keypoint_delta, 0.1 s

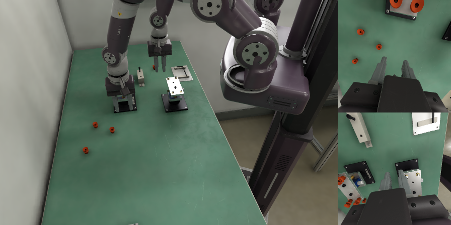R -42 593 920, 0 100 -1, 99 0 15, 21. L -171 607 685, 0 100 0, 98 0 19, 40. Base. Camera 1554, 0 68 73, 100 1 0

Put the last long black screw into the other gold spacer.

R489501514501500495498500508 L500500500 B500500500
